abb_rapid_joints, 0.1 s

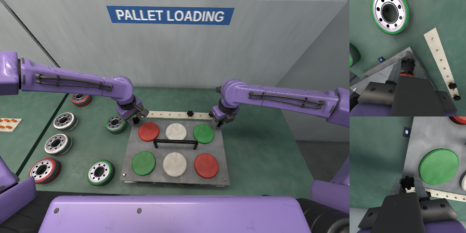R joints 109 55 62 119 -62 -88 -114, 432 -199 105, 0 0 -100, -36 93 0, 34. L joints 133 32 32 115 -48 -60 117, 447 184 104, 0 1 -100, 72 -70 -1, 34. Torso joints 805. Base. Head 0 57. Camera 120 1 647, 54 0 -84, 0 -100 0
T_ROB_R: MoveAbsJ [108.6,54.6,61.5,119.5,-61.5,-87.5,-113.5], vmax, fine, tool0;
T_ROB_R: g_MoveTo 33.6;
T_ROB_L: MoveAbsJ [132.9,31.9,32.1,115.2,-47.8,-59.7,116.8], vmax, fine, tool0;
T_ROB_L: g_MoveTo 33.8;
Set_torso [804.8];
Set_base [0.0,0.0,0.0];
Set_head [0.0,57.2];

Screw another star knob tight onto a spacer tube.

T_ROB_R: MoveAbsJ [108.9,54.5,61.2,119.4,-61.4,-87.4,-110.4], vmax, fine, tool0;
T_ROB_R: g_MoveTo 20.7;
T_ROB_L: MoveAbsJ [132.5,32.4,32.7,115.1,-48.3,-60.2,114.2], vmax, fine, tool0;
T_ROB_L: g_MoveTo 20.5;
